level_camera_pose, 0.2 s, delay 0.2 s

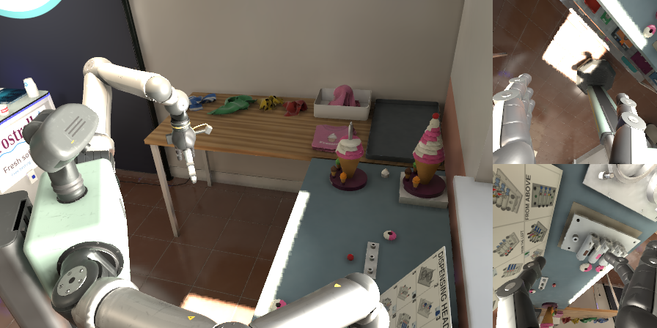R 158 940 564, -5 96 28, -99 -1 -13, 93, tips 0 -56 145, 23 103 129, 0 54 147, -23 102 129. L -263 743 1135, 0 100 0, 28 0 -96, 126, tips 0 76 145, 23 -74 147, 0 -74 147, -23 -74 147. Base. Camera 1902, -5 55 83, 100 10 0
R540735391495596528401499487093t500500500i500500500m500500500r500500500 L434686534500600500528500404126t500500500i500500500m500500500r500500500 B500500500

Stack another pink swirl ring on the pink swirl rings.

R540735388494596526402499479086t500504500m500495500
